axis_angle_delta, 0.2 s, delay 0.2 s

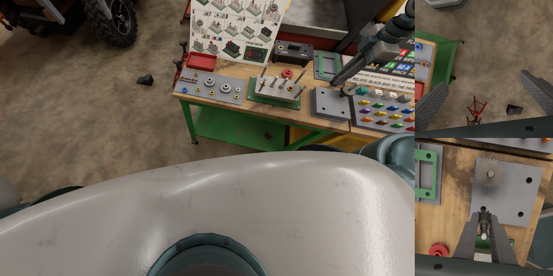R 434 -612 108, 0 1 -100, -92 40 0, 19. L 657 267 294, 0 0 -100, 0 100 0, 128. Head -10 69. Camera 110 -11 548, 35 -6 -93, -17 -98 0

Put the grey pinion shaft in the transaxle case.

right position: 0.2 0.9 1.7; rotation: -0.83 -0.52 -0.20 0.1; gripper: 0.0
left position: 0.0 0.0 0.0; rotation: -0.74 -0.67 -0.07 0.1
